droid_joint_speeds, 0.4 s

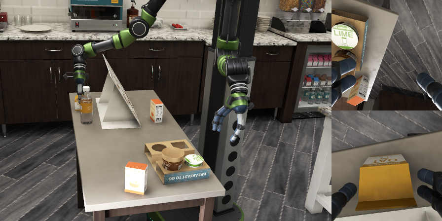R joints 26 25 45 40 -79 71, 557 -372 65, 0 0 -100, -31 -95 0, 75, tips 0 -47 146, 12 46 147, -12 46 147. L joints 59 -14 118 -8 -62 -141, 302 538 230, 31 0 -95, 0 100 0, 76, tips 0 47 145, 12 -46 147, -12 -46 147. Torso joints 822. Base. Camera 1110 1503 811, -46 -80 -38, -88 48 6

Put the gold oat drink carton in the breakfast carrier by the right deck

[0.00, -0.01, 0.01, 0.00, 0.00, 0.00, 0.51, 0.000, 0.011, 0.000, 0.000, -0.012, 0.000, 0.000, -0.012, 0.000, 0.00, 0.00, 0.00, 0.00, 0.00, 0.00, 0.40, 0.000, 0.000, 0.000, 0.000, 0.000, 0.000, 0.000, 0.000, 0.000, 0.000, 0.000, 0.000, 0.000]
